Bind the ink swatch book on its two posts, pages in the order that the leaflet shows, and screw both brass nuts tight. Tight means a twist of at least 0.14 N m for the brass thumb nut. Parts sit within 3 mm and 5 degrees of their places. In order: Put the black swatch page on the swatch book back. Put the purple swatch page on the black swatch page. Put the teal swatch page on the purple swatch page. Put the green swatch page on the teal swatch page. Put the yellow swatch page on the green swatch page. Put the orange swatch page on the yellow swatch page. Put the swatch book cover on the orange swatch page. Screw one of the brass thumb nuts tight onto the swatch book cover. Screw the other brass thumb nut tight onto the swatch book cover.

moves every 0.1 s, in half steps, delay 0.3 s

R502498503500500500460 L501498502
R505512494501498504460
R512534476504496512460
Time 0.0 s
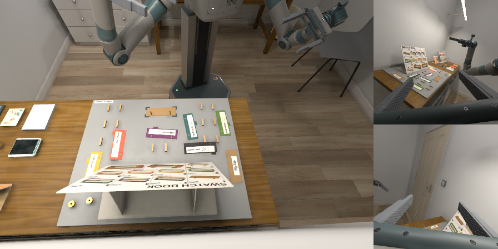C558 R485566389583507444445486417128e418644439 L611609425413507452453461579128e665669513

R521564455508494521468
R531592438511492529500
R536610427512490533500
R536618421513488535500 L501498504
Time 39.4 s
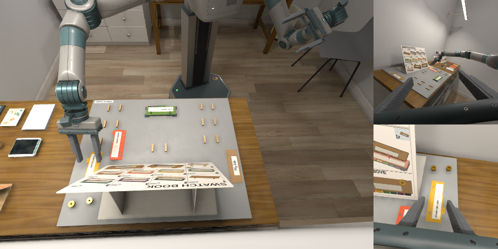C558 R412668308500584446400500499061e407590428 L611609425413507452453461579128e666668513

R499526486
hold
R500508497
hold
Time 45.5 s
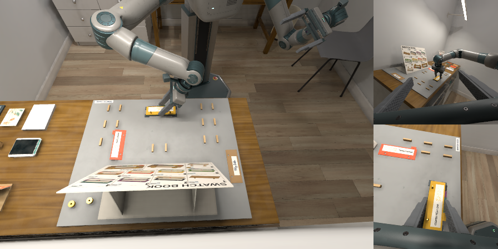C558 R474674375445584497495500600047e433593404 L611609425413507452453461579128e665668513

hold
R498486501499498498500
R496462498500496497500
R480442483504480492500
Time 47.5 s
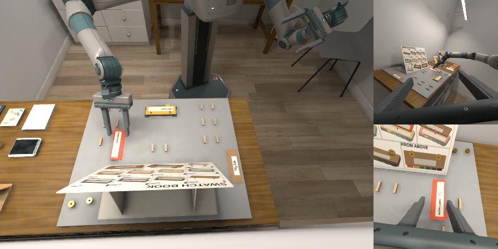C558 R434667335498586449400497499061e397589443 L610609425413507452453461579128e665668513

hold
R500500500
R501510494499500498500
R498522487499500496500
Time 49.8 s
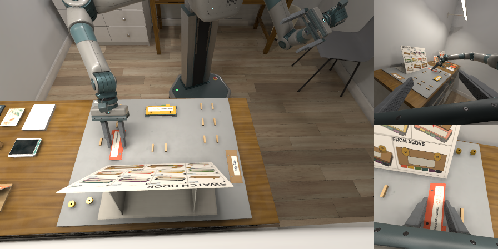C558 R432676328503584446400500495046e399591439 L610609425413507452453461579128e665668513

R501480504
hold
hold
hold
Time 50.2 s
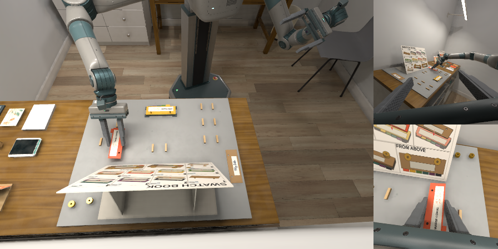C558 R432671328503584446400500495046e399590440 L611609425413507452453461579128e665668513

hold
R513478515500514500500
R526464528500530500500
R544456550500550500500
R557460567500566500500
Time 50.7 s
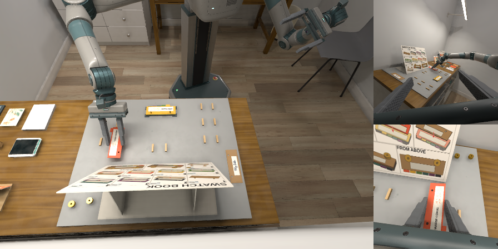C558 R432670328503584446400500495046e399590440 L611609425413507452453461579128e665668513

R569464581500582500500
R576470590500592500500
R582476598499600498500
R585482606500604500500e579502395
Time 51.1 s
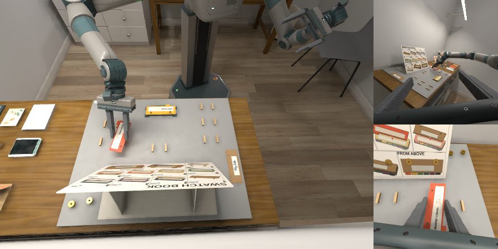C558 R438665334491584447402501517046e399590440 L610609425413507452453461579128e665668513

R588488614500608500500
R592494619500610500500
R592506619501606502500
R587522612501600502500
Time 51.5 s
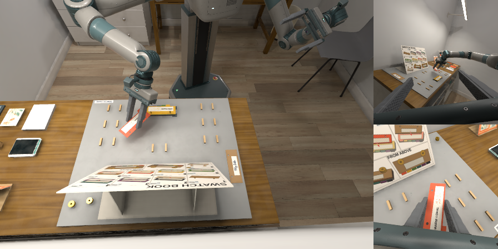C558 R451661349467584458424502565046e406590428 L611609425413507452453461579128e665668513

R572536591501578502500
R548546562501552502500
R525544534
hold
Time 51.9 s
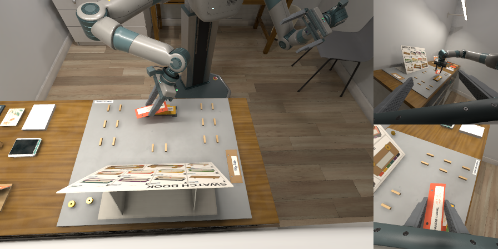C558 R465662367450585483473503596046e422593412 L611609425413507452453461579128e665668513

R503514508
hold
hold
hold
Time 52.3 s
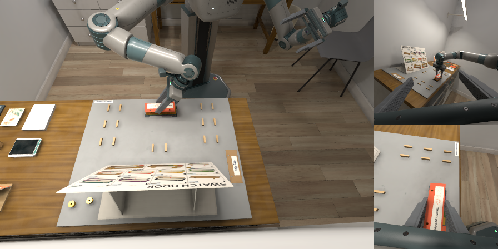C558 R471669374446584495496503600046e429597407 L611609425413507452453461579128e665668513

R501498502
R503500500
R503504500
R501508502
R501512502
R501514502
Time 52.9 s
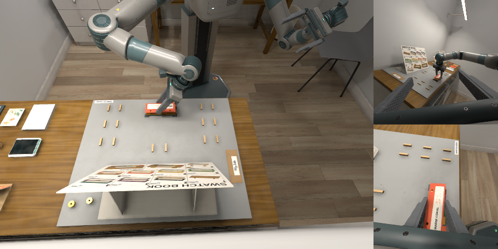C558 R471670375446584495496503600046e429597407 L611609425413507452453461579128e665668513

R501512502
hold
hold
hold
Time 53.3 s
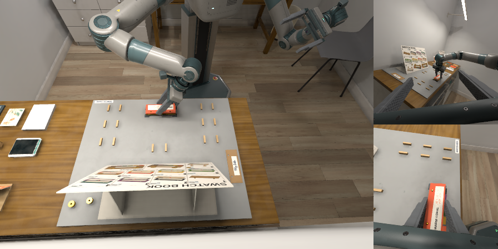C558 R472672374446584496496503600046e430598407 L611609425413507452453461579128e665668513

hold
R500498503500500500515
hold
hold
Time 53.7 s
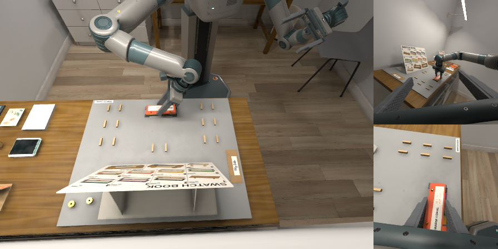C558 R472673374446584495496503600046e430599407 L611609425413507452453461579128e665668513

hold
R501484502
R506460501500498500500e502480496
R527442485502488496500e513472488
R560438461506470491500e528468477
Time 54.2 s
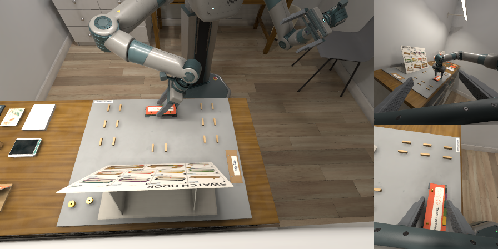C558 R472673375446584496496503600061e430599407 L611609425413507452453461579128e665668513

R591448438509452486500
R610460424511440485500
R618472418508434484500
R621478418505430486500
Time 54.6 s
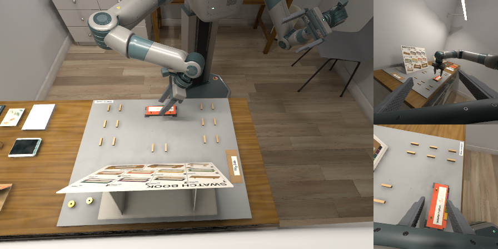C558 R477665371450586492486501599061e431595406 L610609425413507452453461579128e665669513

R623484417502430489500
R626490415500428490500e570494466
R628496411497428492500e571494468
R628500411495428494500e570496471
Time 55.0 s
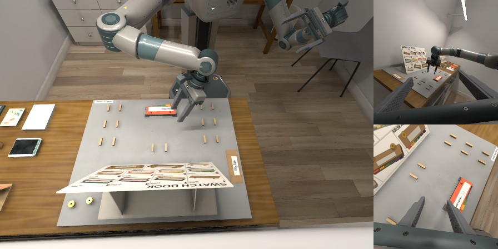C558 R496660357462590481452498588061e440593400 L611609425413507452453461579128e665669513

R627502409492428496500e570502474
R624502409489430498500e571502475
R623504407486430501500
R622510406484432502500
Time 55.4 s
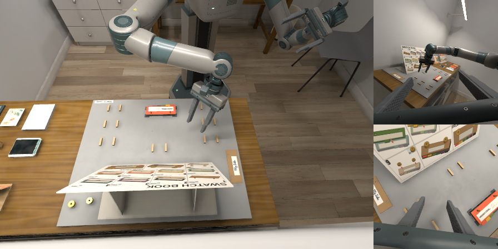C558 R519660341478592467418501558061e455591393 L611609425413507452453461579128e665668513

R619516405484434505500
R614522409482438506500
R597526416482446506500
R574530428484460505500
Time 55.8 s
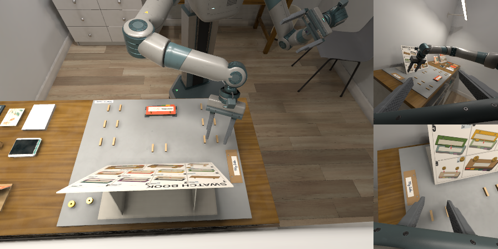C558 R537661327490589456404503527061e464592390 L611609425413507452453461579128e665668513

R547528448488474504500
hold
R507508490
hold
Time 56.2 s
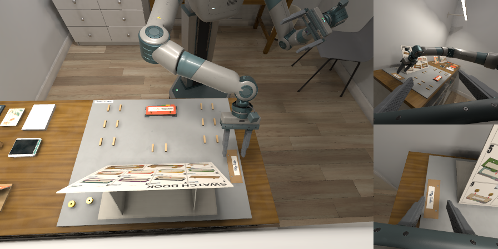C558 R552666314501585447400500499061e475595388 L611609425413507452453461579128e665668513

hold
R498500501499500498500
hold
hold
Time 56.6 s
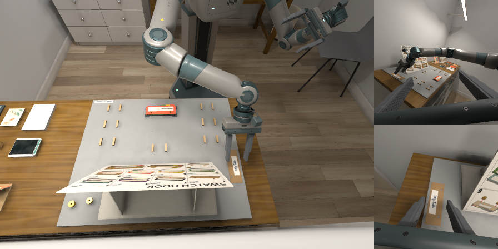C558 R554668311502584446400499495061e478597388 L611609425413507452453461579128e665668513

R498516491e516508498
R497536480e522516499
R498548474
R498546477
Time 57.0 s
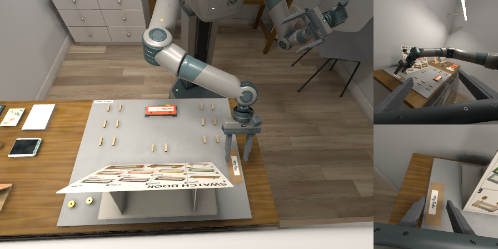C558 R554668311503584445400500495061e478597388 L611609425413507452453461579128e665668513

R499528486
hold
R499502498
hold
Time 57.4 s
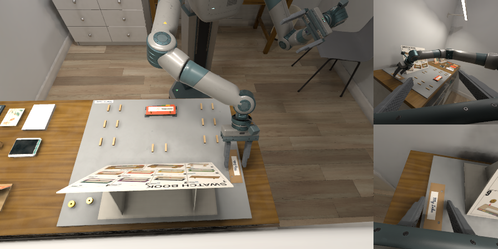C558 R554675307503584446400500495061e481600388 L611609425413507452453461579128e665669513

hold
hold
R498500501500500500482
hold
hold
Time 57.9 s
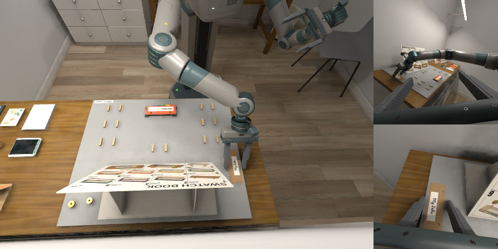C558 R554676307503584445400500495061e481601388 L611609425413507452453461579128e665668513

R498500501500500500494
R498494501
R498482501
R500470503
R501462504
R499468506
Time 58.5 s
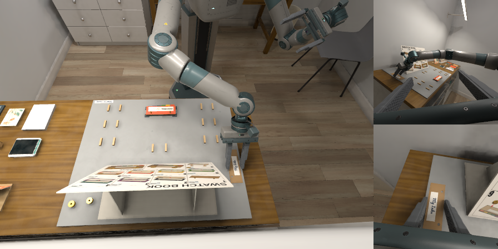C558 R554676307503584446400500495047e481601388 L611609425413507452453461579128e665669513

R498480504
hold
hold
hold
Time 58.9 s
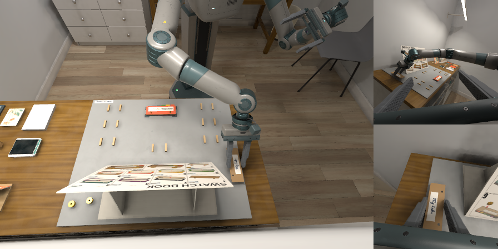C558 R554671307503584445400500495047e481599388 L611609425413507452453461579128e665668513

hold
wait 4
R490480517500494500500
R480462534500486500500
R465450563500470500500
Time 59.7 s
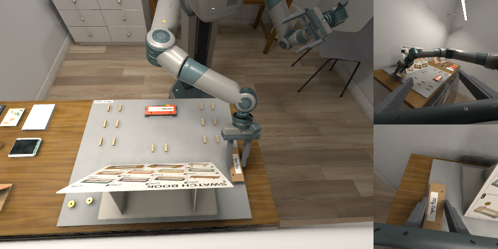C558 R554671307503584446400500495047e480598388 L611609425413507452453461579128e665668513

R449452589500458500500
R436460609502448499500e350474538
R426468616502442499500e343474550
R421474615503438500500
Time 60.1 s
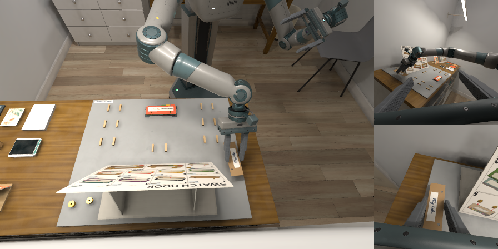C558 R551665313508583446401499485047e473596388 L611609425413507452453461579128e665668513

R415478614503436500500
R411482612503436500500
R406486609502436499500
R400488603502436499500e369486596
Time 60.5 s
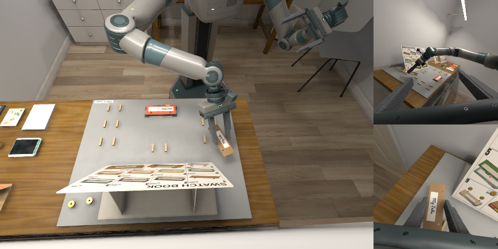C558 R539660331525583451411499455047e448592396 L611609425413507452453461579128e666669512

R395490597502436499500
R391492592502438499500
R389496589502438499500
R384498585500438500500
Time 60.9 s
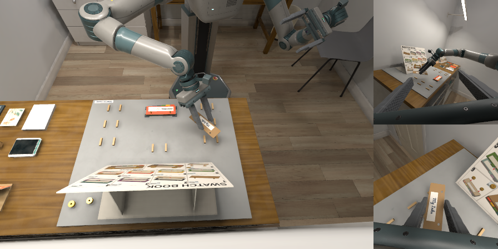C558 R523658348540584463432499426047e424590410 L611609425413507452453461579128e666669512

R380500580500438500500
R376504574500438500500
R375508567502440499500
R378520557502444499500
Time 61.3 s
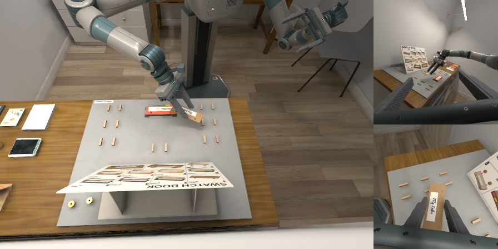C558 R505658362550584478461499408047e407589427 L611609425413507452453461579128e665669513

R390530546502452499500
R421542531500466500500
R453548517501480502500
R482538509
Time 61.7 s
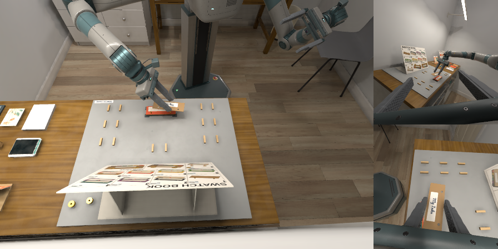C558 R485660372555584496493500400047e398590441 L610609425413507452453461579128e665669512

hold
hold
hold
R500498503
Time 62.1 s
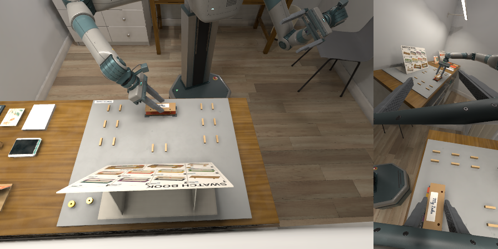C558 R477667375555584503505500400047e397590444 L611609425413507452453461579128e665669512

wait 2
R500502500
R500506500
R501512502
R501518502
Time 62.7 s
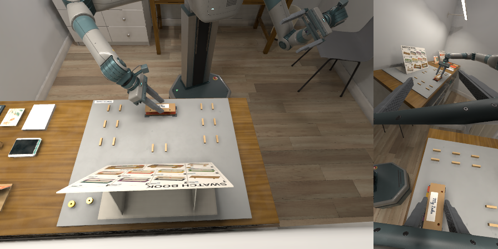C558 R477668375554584503505500400047e397590443 L610609425413507452453461579128e665669512

R501522502
R501520502
hold
hold
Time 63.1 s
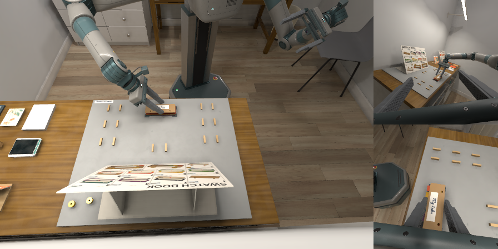C558 R477670375554584503505501400047e397591443 L611609425413507452453461579128e665669512

hold
hold
R501498502500500500514
hold
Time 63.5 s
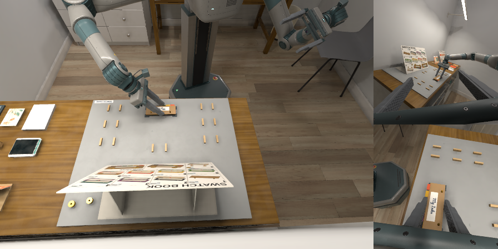C558 R477673375554584503505500400047e397591442 L610609425413507452453461579128e665669512

hold
hold
R501486504
R501466504
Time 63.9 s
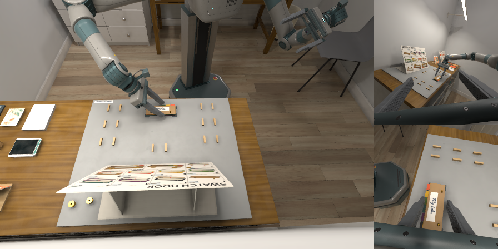C558 R477673375555584503505500400061e397591442 L611609425413507452453461579128e665669512

R500442500494504505500
R498424497486512515500
R495418494478520531500
R490418490468530548500
R485420486461538558500
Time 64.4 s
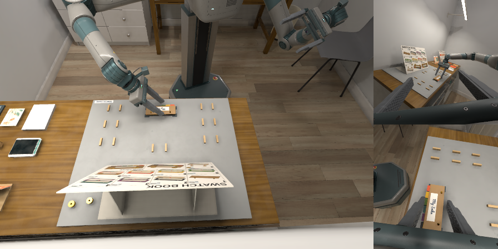C558 R477669375554584502505500400061e397590443 L610609425413507452453461579128e665669512

R481420484457542564500
R481422484462540560500
R483430487468536551500e536488434
R488448491477526537500e533488441
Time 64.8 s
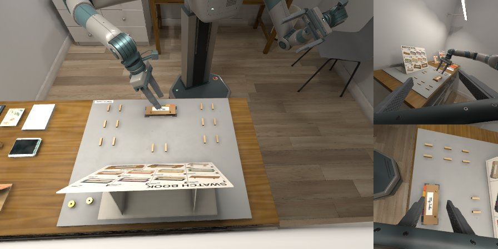C558 R475655373528594479491481402061e395588446 L611609425413507452453461579128e665669512

R493468498487516522500e523492461
Re513498478
hold
hold
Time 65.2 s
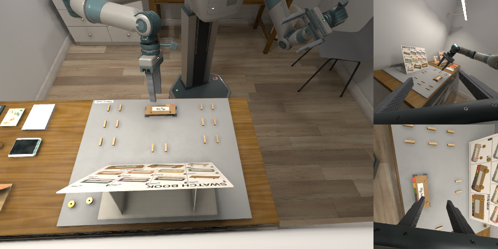C558 R472645371499592462481462409061e399587439 L611609425413507452453461579128e665668513

hold
hold
hold
hold
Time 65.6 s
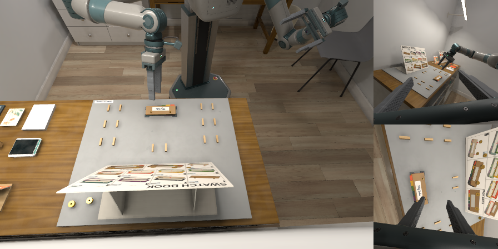C558 R472644371494591460480459411061e400587437 L610609425413507452453461579128e665668513

hold
R501498502
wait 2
B500498500
B501491501
B501481502
B502471503
B503462503
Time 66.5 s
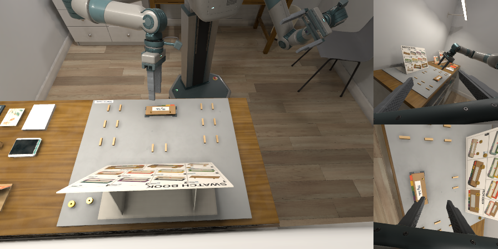C558 R472644371494591460480459411061e400587436 L610609425413507452453461579128e665668513

R496502501 B504453504
B504446505
B504441506
B505436506
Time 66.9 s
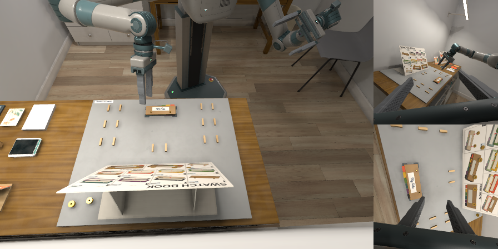C558 R461643364494591460481459411061e391587430 L600609420413507451453461579128e655668509

B505433506
B505431507
B505431507
B505432506
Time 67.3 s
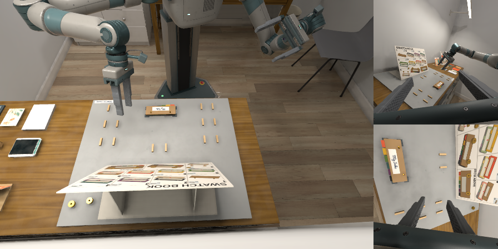C558 R441644350495591459483459410061e371587416 L578609408414507450451461578128e633668499

B505435506
B505439506
R502496503 B504445505
B503452504
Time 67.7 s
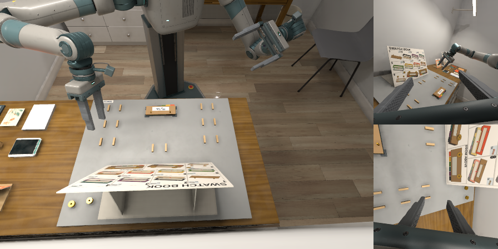C558 R418644334496591460484459410061e347587399 L554609395415507448450461577128e608668487

B503460504
B503469503
B502478502
B501488501
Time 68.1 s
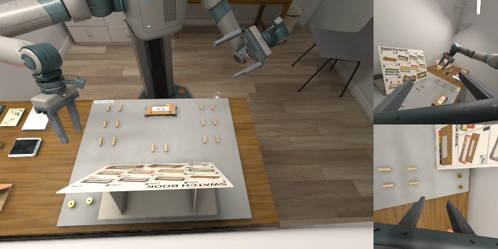C558 R401644322496591460486460410061e328587384 L536609384416507447448461576128e587668477

hold
hold
hold
hold
